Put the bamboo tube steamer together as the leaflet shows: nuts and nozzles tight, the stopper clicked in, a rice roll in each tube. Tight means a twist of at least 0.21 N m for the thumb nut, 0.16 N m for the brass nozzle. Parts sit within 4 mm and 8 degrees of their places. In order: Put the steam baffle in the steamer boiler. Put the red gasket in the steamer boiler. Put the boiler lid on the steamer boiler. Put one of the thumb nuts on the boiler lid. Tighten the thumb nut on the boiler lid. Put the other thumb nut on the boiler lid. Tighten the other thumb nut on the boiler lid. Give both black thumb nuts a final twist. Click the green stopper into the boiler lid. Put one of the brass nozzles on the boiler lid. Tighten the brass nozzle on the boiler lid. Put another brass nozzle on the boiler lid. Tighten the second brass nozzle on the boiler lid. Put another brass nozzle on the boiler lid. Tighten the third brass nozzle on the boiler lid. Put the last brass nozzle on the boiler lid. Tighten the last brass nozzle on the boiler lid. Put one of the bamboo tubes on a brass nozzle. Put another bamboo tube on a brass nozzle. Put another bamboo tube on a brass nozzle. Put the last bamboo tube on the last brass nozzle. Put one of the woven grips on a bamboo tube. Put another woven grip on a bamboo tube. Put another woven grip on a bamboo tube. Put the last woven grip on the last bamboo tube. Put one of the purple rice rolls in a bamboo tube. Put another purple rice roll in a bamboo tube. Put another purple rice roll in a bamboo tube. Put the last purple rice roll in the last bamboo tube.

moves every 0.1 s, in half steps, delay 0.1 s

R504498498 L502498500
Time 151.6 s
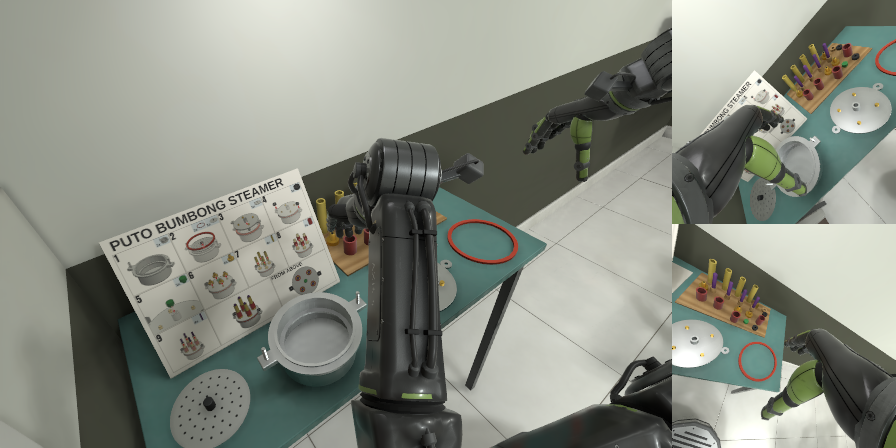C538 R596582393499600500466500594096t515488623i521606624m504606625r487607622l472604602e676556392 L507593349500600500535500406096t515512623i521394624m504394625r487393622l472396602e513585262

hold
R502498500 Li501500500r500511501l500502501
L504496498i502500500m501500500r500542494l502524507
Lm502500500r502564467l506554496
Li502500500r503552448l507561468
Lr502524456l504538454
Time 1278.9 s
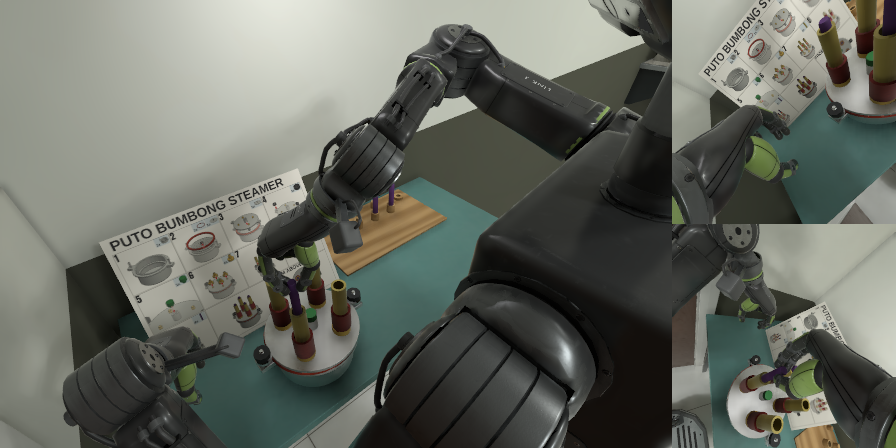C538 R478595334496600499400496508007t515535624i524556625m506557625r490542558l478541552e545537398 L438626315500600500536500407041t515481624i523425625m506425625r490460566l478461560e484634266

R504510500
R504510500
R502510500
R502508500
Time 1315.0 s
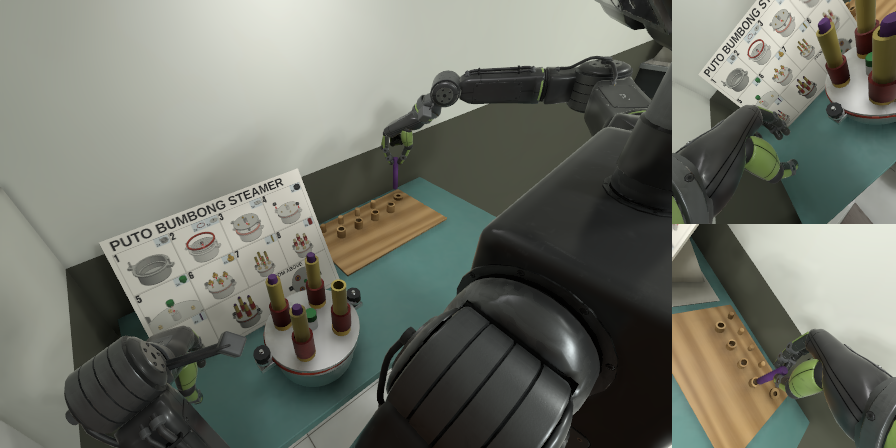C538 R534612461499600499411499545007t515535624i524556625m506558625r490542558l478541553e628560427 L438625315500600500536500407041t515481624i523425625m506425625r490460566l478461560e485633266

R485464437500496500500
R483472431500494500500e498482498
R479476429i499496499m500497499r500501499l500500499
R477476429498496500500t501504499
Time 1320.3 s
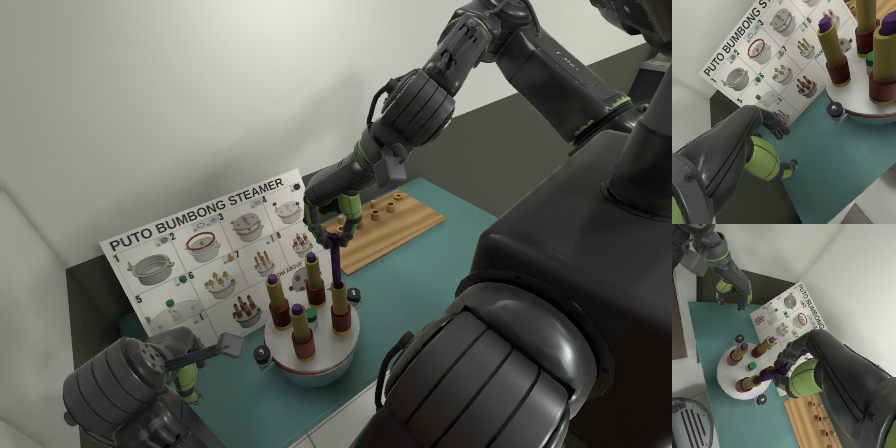C538 R494585348499600499402499522007t515534624i524556625m506558625r490542560l479540554e561526407 L438626315500600500536500407041t515481624i523425625m506425625r490460566l478461560e484634266

R506502496
R506502496
hold
R506500500
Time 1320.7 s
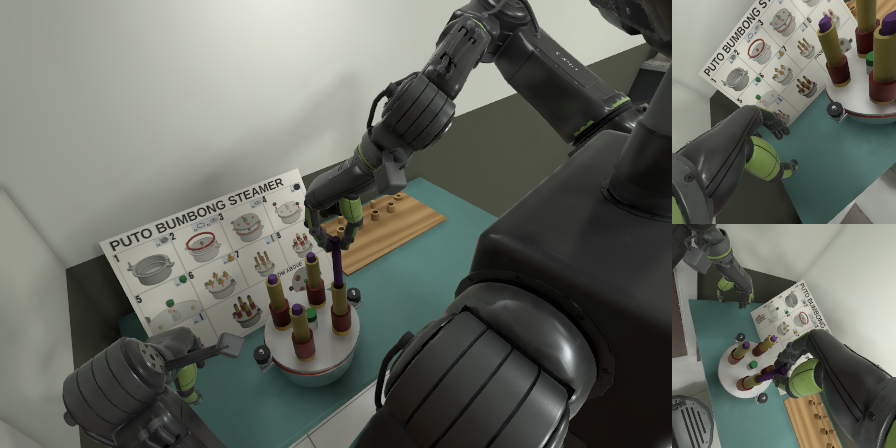C538 R495586347500600500402500522007t515534624i524556625m506558625r490542560l479540554e560526406 L438626315500600500536500407041t515481624i523425625m506425625r490460566l478461560e484634266

hold
hold
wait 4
R502498498
hold
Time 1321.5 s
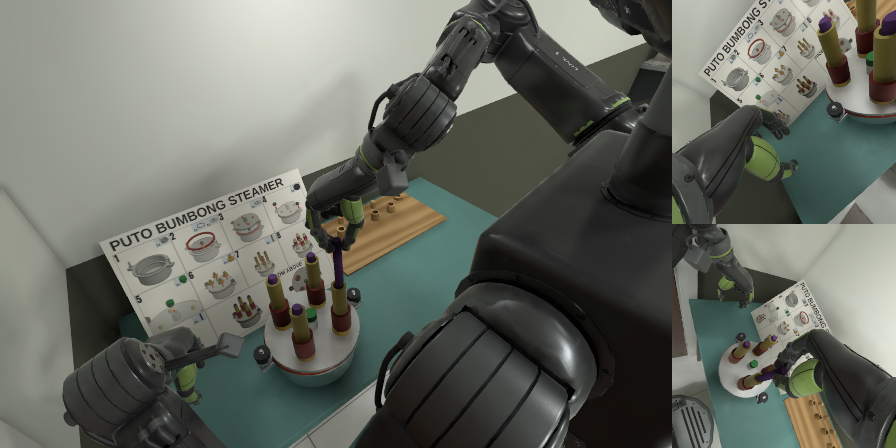C538 R495587347500600500402500522007t515534624i524556625m506558625r490542560l479540554e560526406 L438626315500600500536500407041t515481624i523425625m506425625r490460566l478461560e484634266

hold
R502498500
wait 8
R504500500
hold
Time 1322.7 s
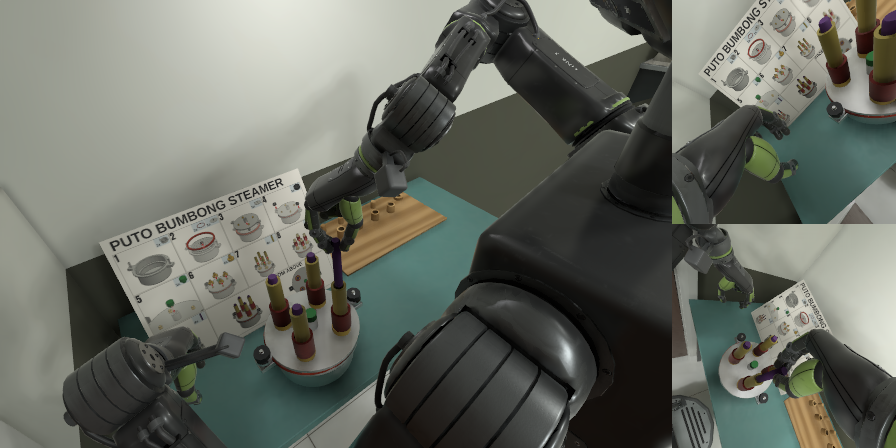C538 R494587347500600500402500522007t515534624i524556625m506558625r490542560l479540554e560526406 L438626315500600500536500407041t515481624i523425625m506425625r490460566l478461560e484634266

hold
R502500500
hold
R504502500
R504502498
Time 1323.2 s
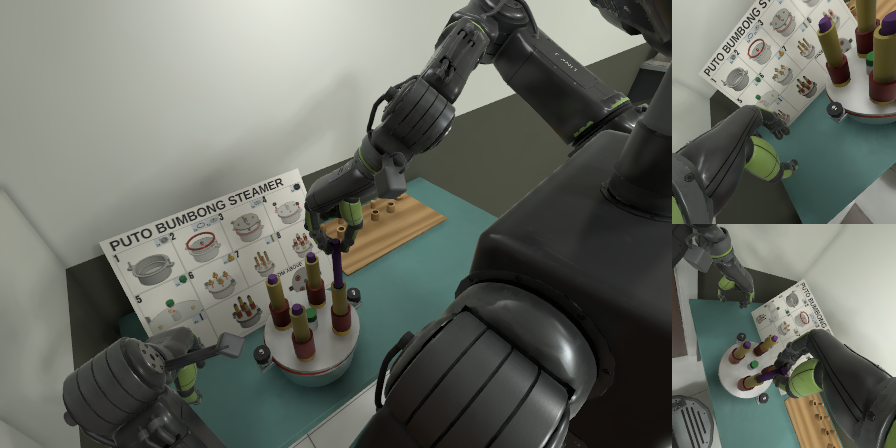C538 R494587347500600500402500522007t515534624i524556625m506558625r490542560l479540554e560526406 L438626315500600500536500407041t515481624i523425625m506425625r490460566l478461560e484634266

hold
R504500500
R504502502
hold
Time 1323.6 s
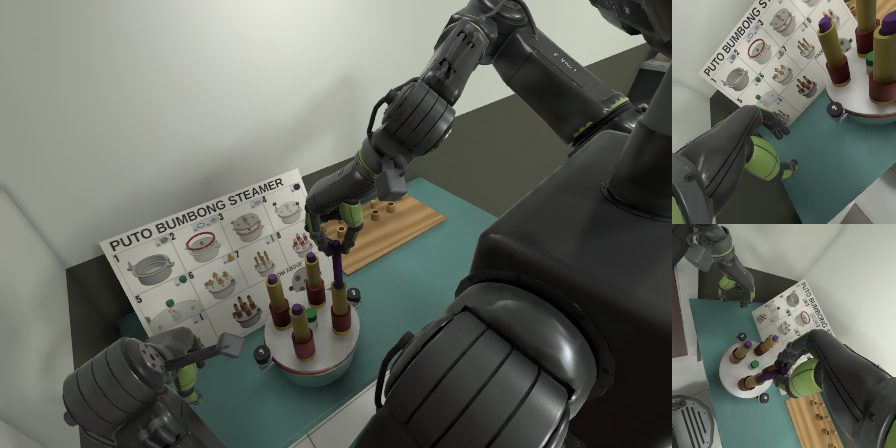C538 R495588347500600500402500522007t515534624i524556625m506558625r490542560l479540554e559526406 L438626315500600500536500407041t515481624i523425625m506425625r490460566l478461560e484634266

R502502500
R502502500
R504502500
R504504500
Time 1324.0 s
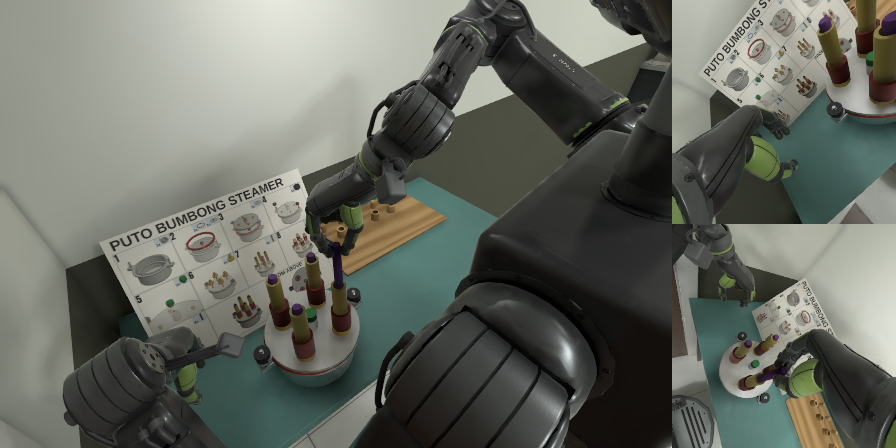C538 R495589347500600500402500522007t515534624i524556625m506558625r490542560l479540554e559527406 L438626315500600500536500407041t515481624i523425625m506425625r490460566l478461560e484634266

R504506500
R504508500
R504508500
R504508500
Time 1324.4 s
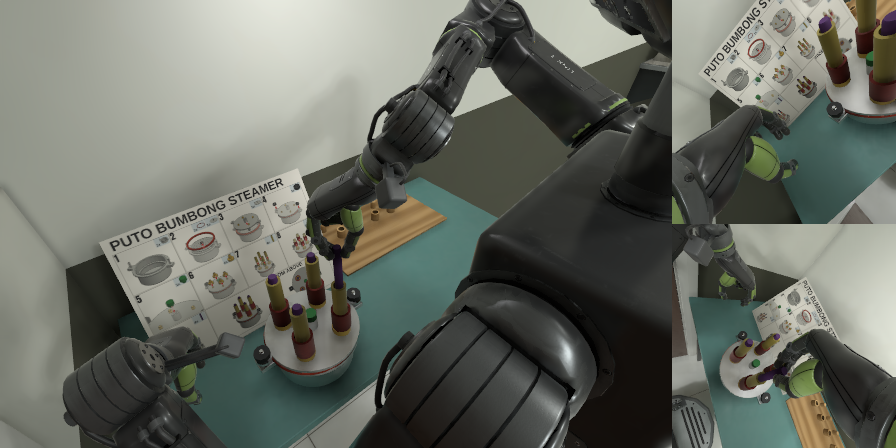C538 R495590347500600500402500522007t515534624i524556625m506558625r490542560l479540554e559528406 L438626315500600500536500407041t515481624i523425625m506425625r490460566l478461560e484634266

R504510500
R504512500
R504510500
R502508500
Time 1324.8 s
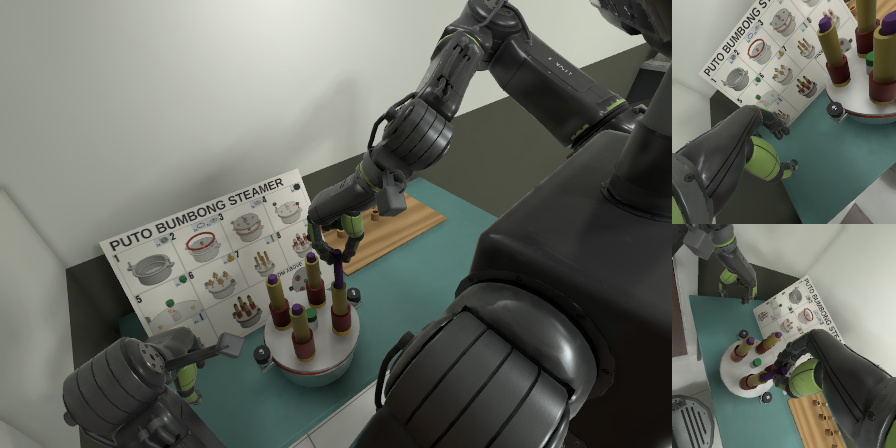C538 R495593347500600500402500522007t515534624i524556625m506558625r490542560l479540554e558529407 L438626315500600500536500407041t515481624i523425625m506425625r490460566l478461560e484634266

R502510500
R504510500
R504510500
R502510500
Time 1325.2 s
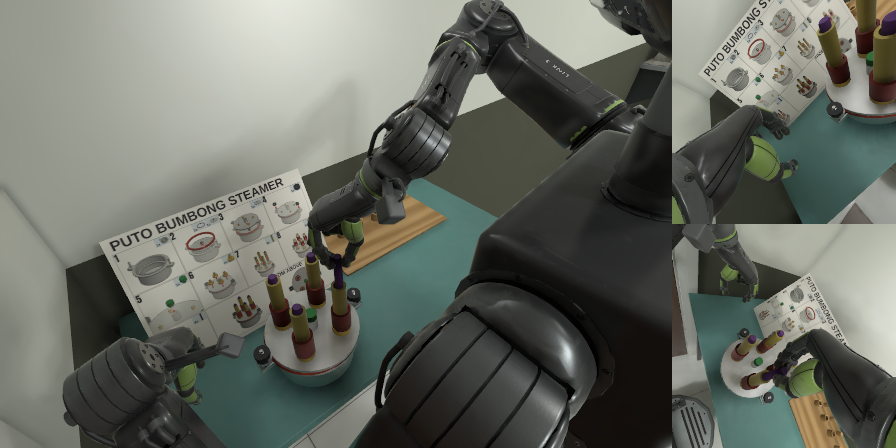C538 R495596347500600500402500522007t515534624i524556625m506558625r490542560l479540554e557530407 L438626315500600500536500407041t515481624i523425625m506425625r490460566l478461560e484634266

R502510500
R504508500
R504508500
R502508500
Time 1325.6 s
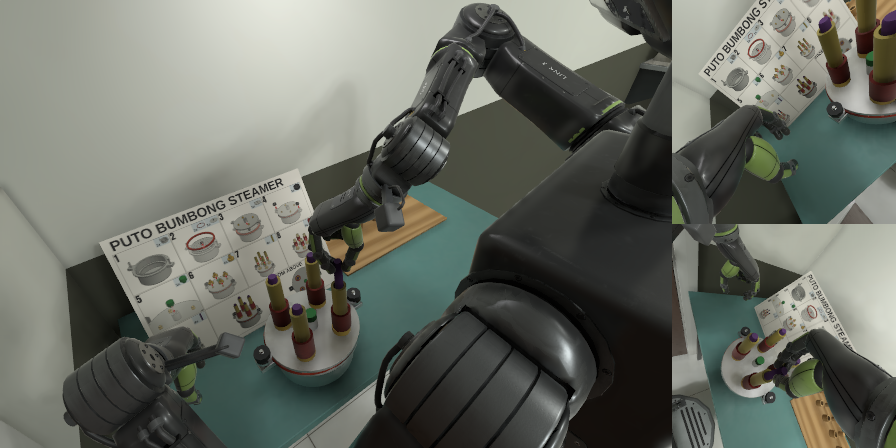C538 R495598347500600500402500522007t515534624i524556625m506558625r490542560l479540554e556532407 L438626315500600500536500407041t515481624i523425625m506425625r490460566l478461560e484634266

R502508500e496498496
R502508502
R504510500
R504512500
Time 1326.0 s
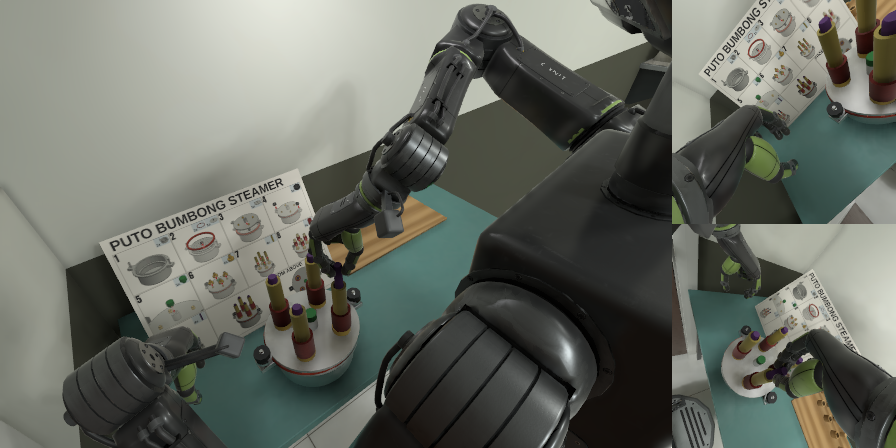C538 R494600347500600500402500522007t515534624i524556625m506558625r490542560l479540554e556532407 L438625315500600500536500407041t515481624i523425625m506425625r490460566l478461560e484634266

R504510500
R504510500
R504510500
R504510500
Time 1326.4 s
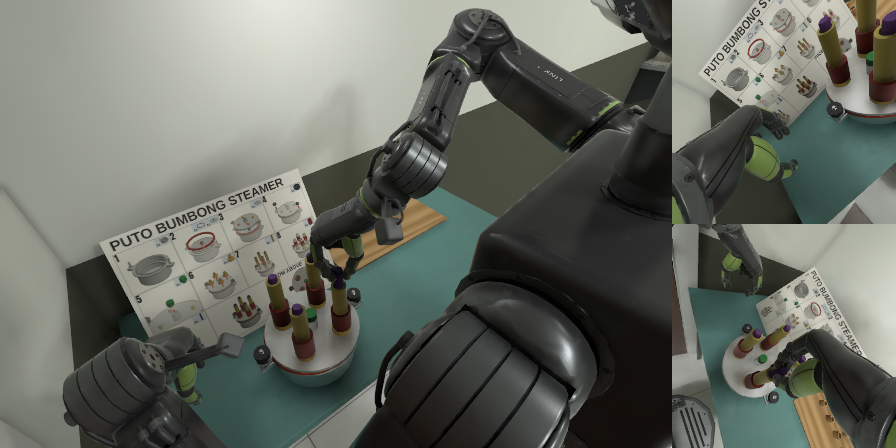C538 R495603347500600500402500522007t515534624i524556625m506558625r490542560l479540554e555534407 L438626315500600500536500407041t515481624i523425625m506425625r490460566l478461560e484634266

R504508500
R504508500
R504508500
R502508500
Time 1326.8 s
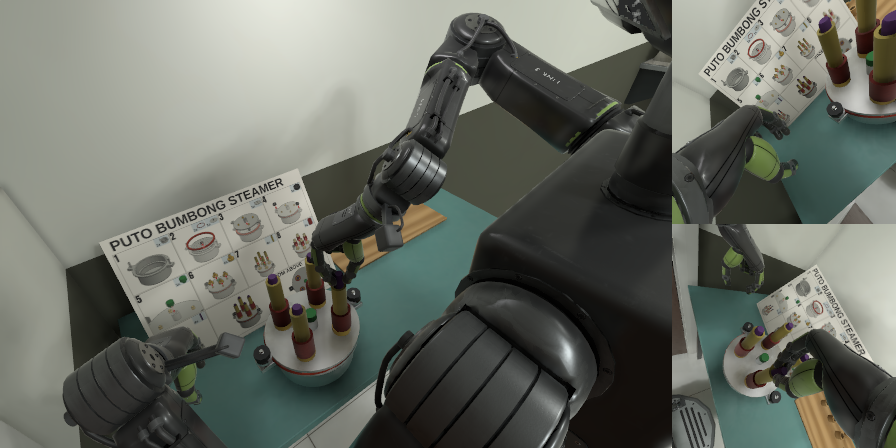C538 R495605347500600500402500522007t515534624i524556625m506558625r490542560l479540554e554535407 L438626315500600500536500407041t515481624i523425625m506425625r490460566l478461560e484634266

R502506500
R502504500
hold
R504500500
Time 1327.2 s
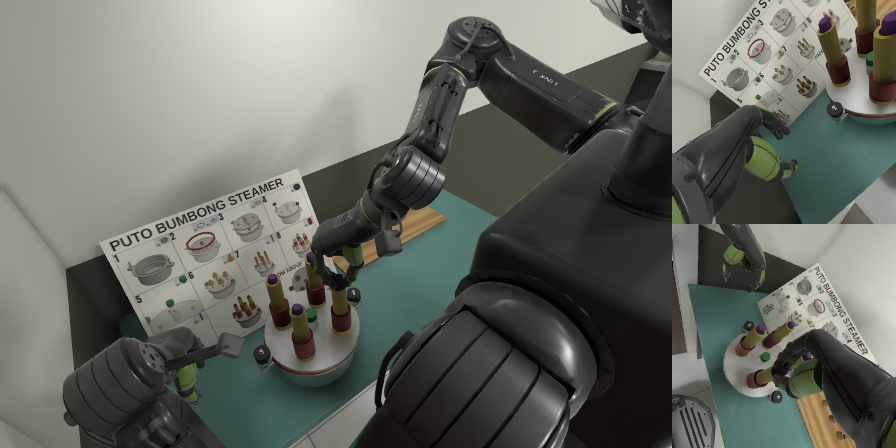C538 R495607347500600500402500522007t515534624i524556625m506558625r490542560l479540554e553536407 L438626315500600500536500407041t515481624i523425625m506425625r490460566l478461560e484634266

R502500500
hold
hold
Rt502505499
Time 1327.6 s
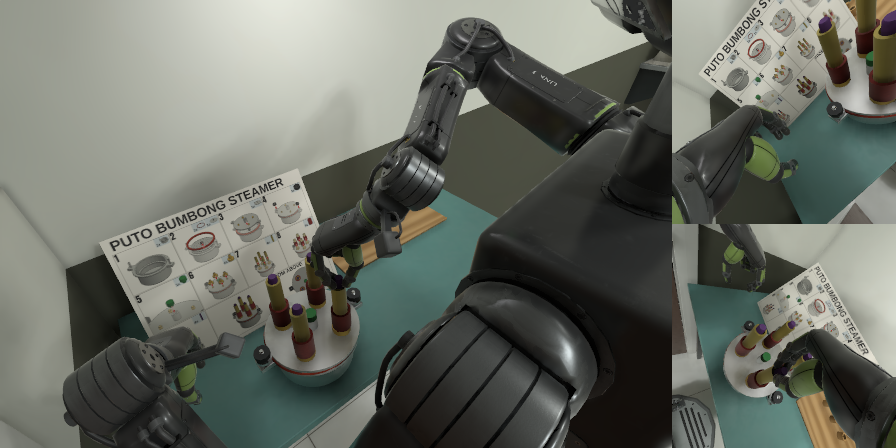C538 R495608347500600500402500522007t515534624i524556625m506558625r490542560l479540554e553536407 L438625315500600500536500407041t515481624i523425625m506425625r490460566l478461560e484634266

hold
hold
R504496500t501504499
R504494500t501503499
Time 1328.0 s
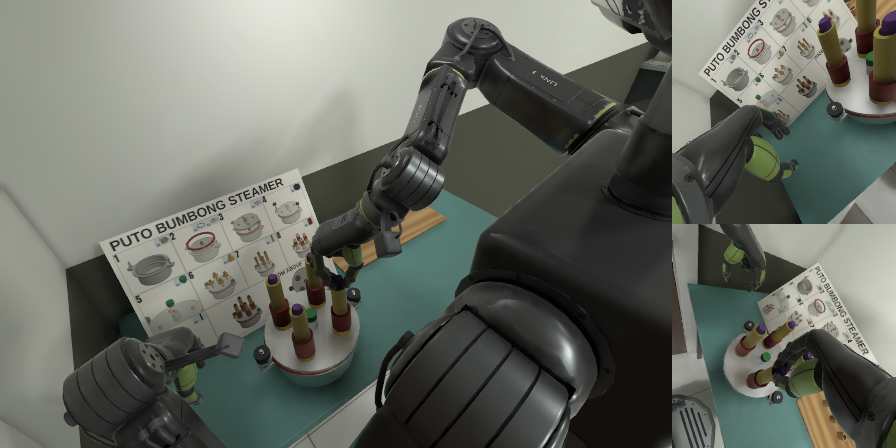C538 R495608347500600500402500522007t516535625i524556625m506558625r490542560l479540554e553536407 L438626315500600500536500407041t515481624i523425625m506425625r490460566l478461560e484634266

Rt500501500i500499500m500499500
Rt500499500i500501500m500501500
Rt500497500i500503500m500503500
Rt500495500i500505500m500506500
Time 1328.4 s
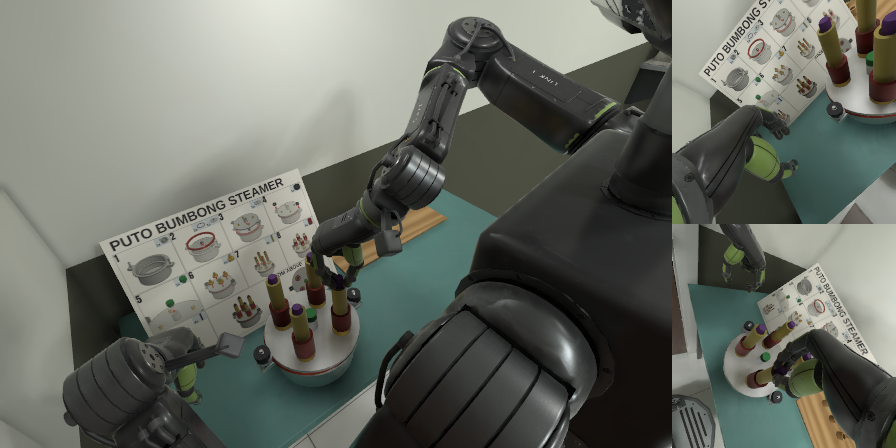C538 R495607347500600500402500522009t516534625i524557625m506559625r490542560l479540554e553536407 L438626315500600500536500407041t515481624i523425625m506425625r490460566l478461560e484634266

Rt500490500i500513500m500511500r500500502l500500502
Rt499492500i500510500m500509500l501499503
Ri499507500m500505500
Rr500500502l500499503
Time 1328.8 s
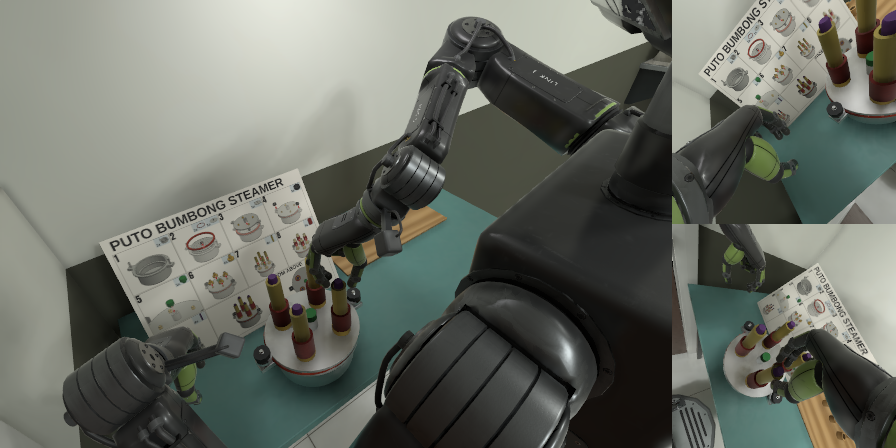C538 R495607347500600500402500522029t516525625i524568625m506569625r490542561l479539557e553536407 L438626315500600500536500407041t515481624i523425625m506425625r490460566l478461560e484634266

hold
Rr500500502
Rr500500502l500500501
hold
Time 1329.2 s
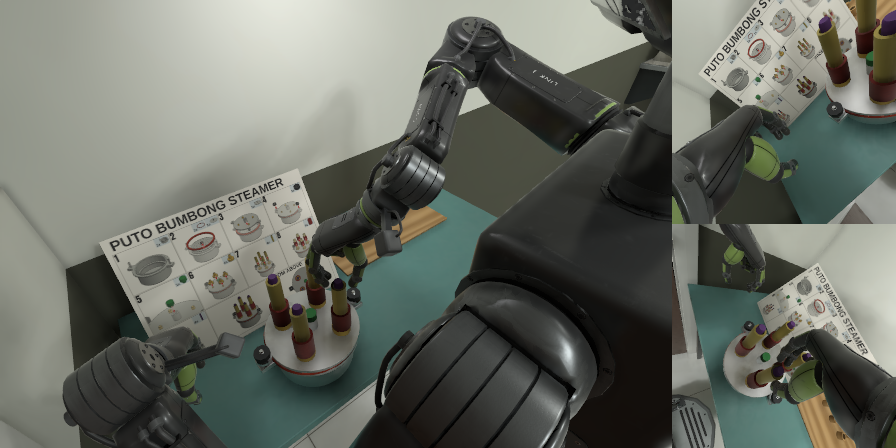C538 R495607347500600500402500522030t515524625i523569625m507569625r490542564l478539559e553536407 L438626315500600500536500407041t515481624i523425625m506425625r490460566l478461560e484634266

Rr500499501
Rr500499501
hold
R504494500r500499501
R504488500i500501500
R504480500
R502476500m500501500
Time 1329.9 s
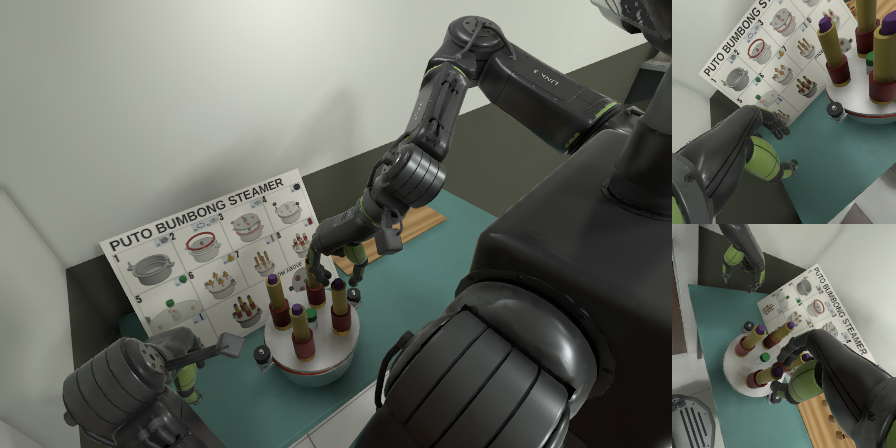C538 R495606347500600500402500522031t515524625i523569625m507569625r490540566l478539559e554536407 L438626315500600500536500407041t515481624i523425625m506425625r490460566l478461560e484634266

R504472502
R506468504t500498500i500502500m500503500
R517470515500496500500m500502500
R525474527500492500500t500496500i500504500m500504500e541486524
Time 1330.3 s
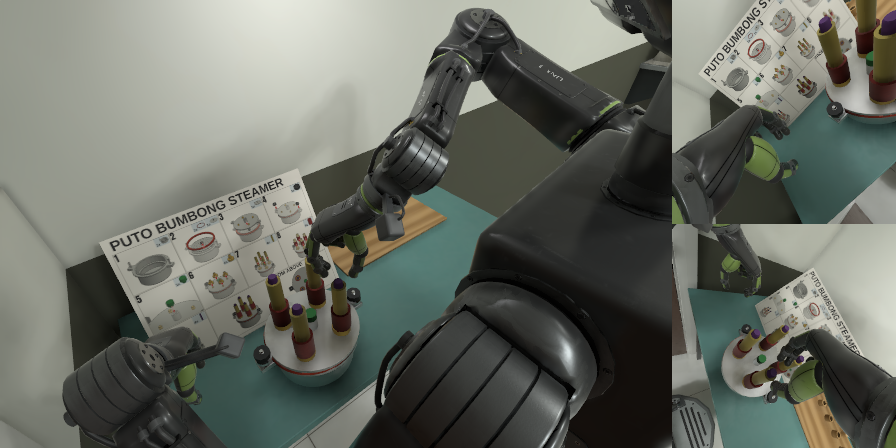C538 R495601347500600500402500522032t515523625i524570625m507571625r490540566l478539559e556533407 L438626315500600500536500407041t515481624i523425625m506425625r490460566l478461560e484634266

R534482538500492500500
R540492548500490500500t500495500i500505500m500504500
R542498552500490500500
R543498554500490500500t500495500i500504500m500504500
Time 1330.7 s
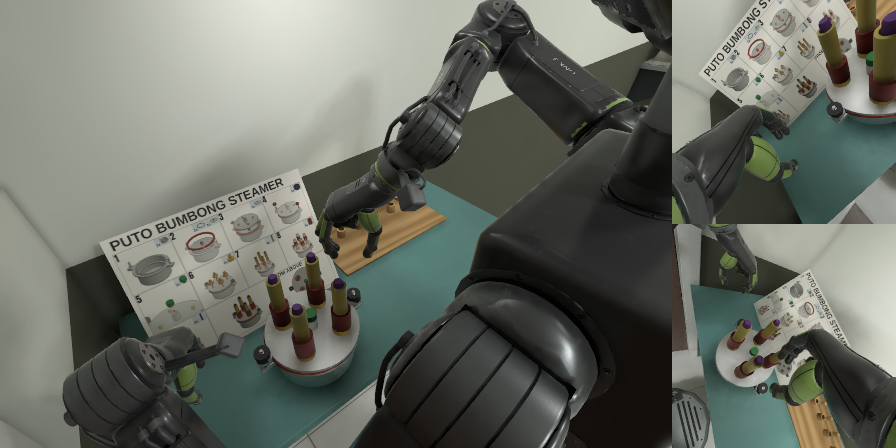C538 R501597355500600500401500516040t515519625i524574625m507575625r490540566l478539559e567532415 L438625315500600500536500407041t515481624i523425625m506425625r490460566l478461560e484634266

R540496550500490500500i500503500
R540496550498490500500t500495500i500504500m500505500
R540496550500488500500e581514526
R540496550500488500500t500496500i500504500m500504500
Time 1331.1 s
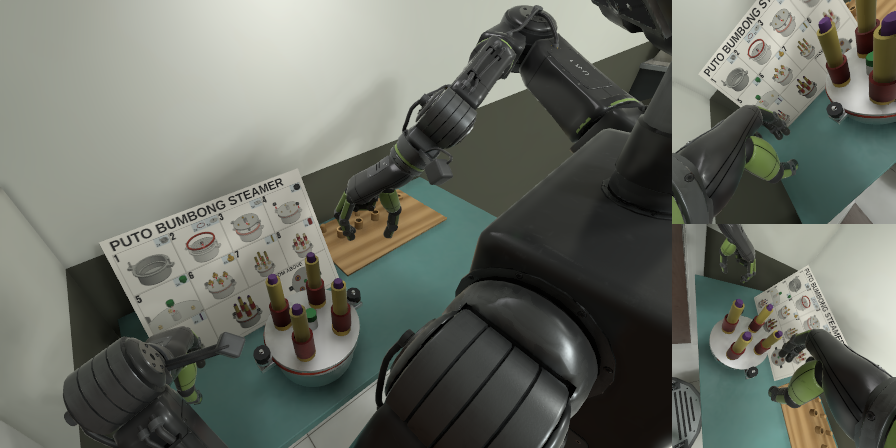C538 R510597366500600500400500508050t515514625i524579625m507579626r490540566l478539559e583536423 L438626315500600500536500407041t515481624i523425625m506425625r490460566l478461560e484634266

R538496544500490500500
R534496540500492500500t500497500i500503500m500503500
R527498531500494500500
R523498521
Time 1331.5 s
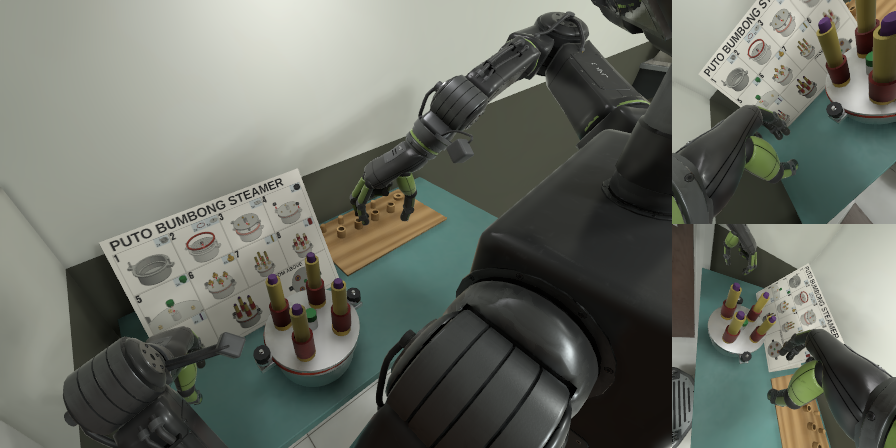C538 R517596376499600500400499501057t515511625i524583625m507583625r490540566l478539559e600539427 L438625315500600500536500407041t515481624i523425625m506425625r490460566l478461560e484634266

R513498511500498500500
hold
hold
hold
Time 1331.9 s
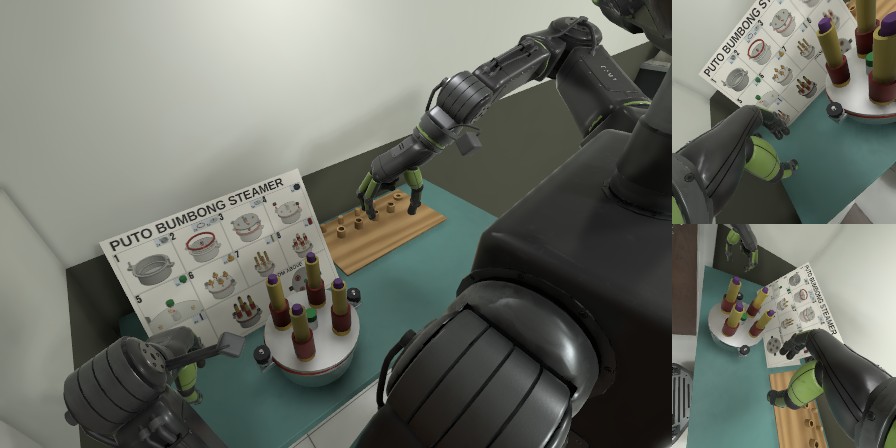C538 R520596380499600499400499499060t515509625i524584625m507584625r490540566l478539559e605541427 L438625315500600500536500407041t515481624i523425625m506425625r490460566l478461560e484634266

hold
hold
hold
hold
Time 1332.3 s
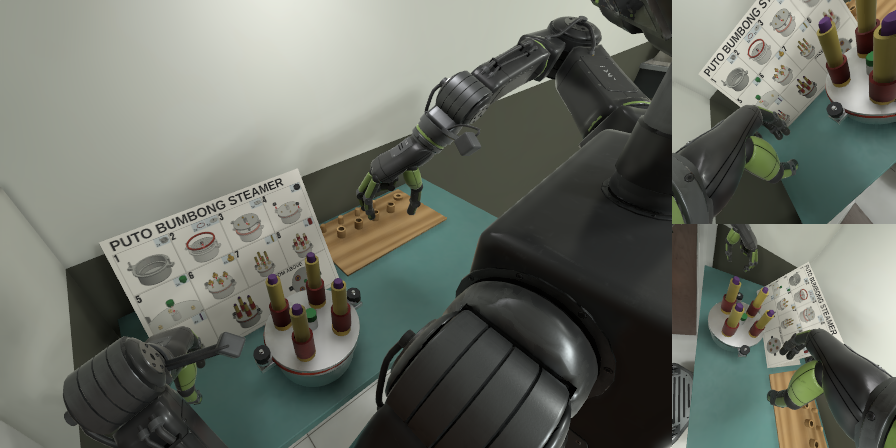C538 R520596380499600499400499499060t515509625i524584625m507584625r490540566l478539559e605541427 L438625315500600500536500407041t515481624i523425625m506425625r490460566l478461560e484634266

hold
hold
hold
hold
